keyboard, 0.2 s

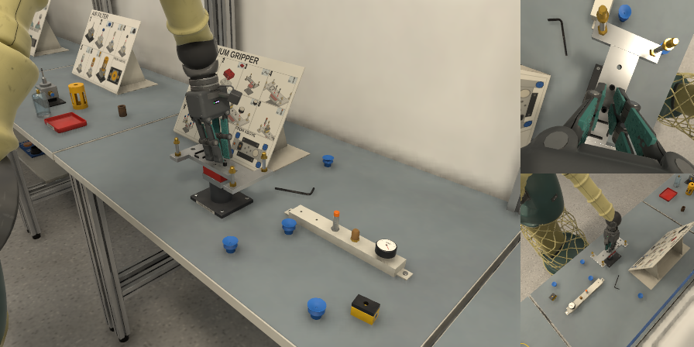R -99 446 907, 15 98 -14, -67 0 -74, 16. Camera 576, 0 48 87, 100 1 0

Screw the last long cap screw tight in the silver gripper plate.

> d2 w6 q24
